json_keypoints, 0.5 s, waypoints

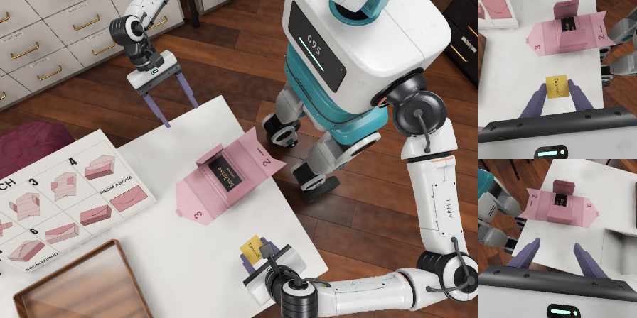R 465 -129 967, -9 54 -84, 99 16 0, 88. L 464 308 949, 8 -45 -89, -99 -16 0, 55. Base. Camera 482 313 1793, -11 -27 -95, -88 48 -3
{"right": {"points": [475.3, -193.4, 1067.3, 411.5, -137.7, 966.6, 518.1, -120.6, 966.4]}, "left": {"points": [454.8, 361.8, 1056.4, 426.7, 302.3, 949.2, 500.8, 314.5, 949.4]}, "base": [0.0, 0.0, 0.000]}

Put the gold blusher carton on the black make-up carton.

{"right": {"points": [475.3, -193.1, 1067.3, 411.5, -137.4, 966.6, 518.1, -120.3, 966.5]}, "left": {"points": [510.3, 196.2, 1060.1, 486.1, 136.9, 953.2, 552.7, 147.9, 953.3]}}
